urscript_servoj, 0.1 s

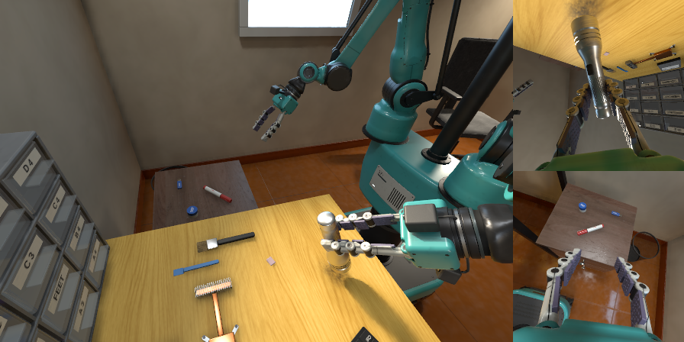R joints 22 18 156 21 56 145, 509 -289 792, 63 7 -77, 11 -99 0, 68. L joints 30 18 140 53 77 -69, 548 242 886, 58 -56 -58, 59 79 -17, 28. Torso joints 5. Camera 768 431 1228, -25 -73 -64, -96 29 4
servoj([0.3833, 0.3055, 2.7163, 0.3672, 0.9764, 2.5376]) # right
rq_move(106) # right
servoj([0.5152, 0.3221, 2.4447, 0.9301, 1.3370, -1.1963]) # left
rq_move(193) # left
set_torso([0.005])

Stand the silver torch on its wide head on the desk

servoj([0.3829, 0.3053, 2.7166, 0.3662, 0.9758, 2.5385]) # right
servoj([0.5479, 0.4274, 2.5600, 1.1165, 1.3597, -1.3599]) # left
rq_move(216) # left
